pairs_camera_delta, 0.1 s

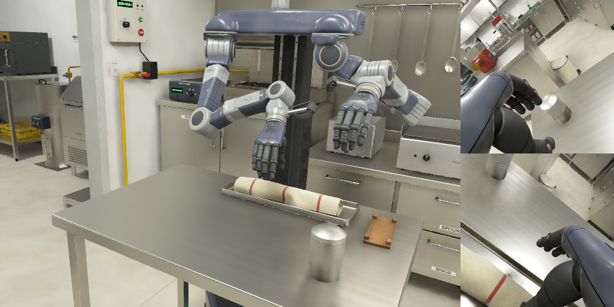R 131 48 1100, 5 98 19, -41 20 -89, 96, tips 15 -11 123, 21 102 125, 4 104 126, -12 102 122, -29 103 103. L 264 -19 895, -21 98 -1, 49 12 86, 49, tips 15 -14 124, 21 -79 125, 4 -79 126, -12 -80 122, -28 -81 109. Base. Camera 448, 3 -96 -28

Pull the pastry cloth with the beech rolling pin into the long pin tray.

R: position x=-32 y=-16 z=+5 rotation rx=-0.5 ry=+0.6 rz=+1.6 thumb thumb_x=+0 thumb_y=-1 thumb_z=+0 index index_x=+0 index_y=+3 index_z=-1 middle middle_x=+0 middle_y=+2 middle_z=+0 ring ring_x=+0 ring_y=+5 ring_z=-1 little little_x=+0 little_y=+1 little_z=-1 | L: grip=-1 thumb thumb_x=+0 thumb_y=+0 thumb_z=+0 index index_x=+0 index_y=-1 index_z=+0 middle middle_x=+0 middle_y=-1 middle_z=+0 ring ring_x=-1 ring_y=+0 ring_z=+0 little little_x=+0 little_y=+0 little_z=+0 | base forward=+0 left=+0 turn_left=+0.0
